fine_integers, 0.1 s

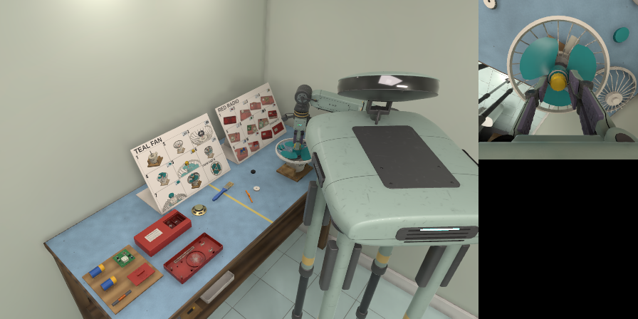R 641 104 161, 0 0 -100, 97 -23 0, 38. Base. Camera -704 413 1043, 81 -2 -58, -3 -100 0
64149,10353,16054,-24551,-19521,-2,3826,0,0,0

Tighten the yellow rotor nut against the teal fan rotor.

64149,10353,16054,-19462,-24679,-77,3826,-11,8,0
